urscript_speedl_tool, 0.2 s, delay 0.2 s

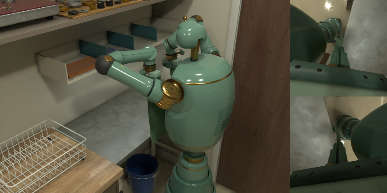R 164 733 1586, 12 99 -2, 78 -10 -61, 3. L 24 731 1403, 5 99 -10, -79 10 61, 3. Base. Camera 1919, 0 48 88, 100 1 0

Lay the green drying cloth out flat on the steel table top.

speedl(in_tool([-0.002, -0.016, 0.107, 0.00, 0.00, 0.00]), a=5) # right
rq_move(243) # right
speedl(in_tool([-0.002, 0.017, 0.103, 0.01, 0.01, 0.00]), a=5) # left
rq_move(244) # left
set_base([0.000, 0.000, 0.00])
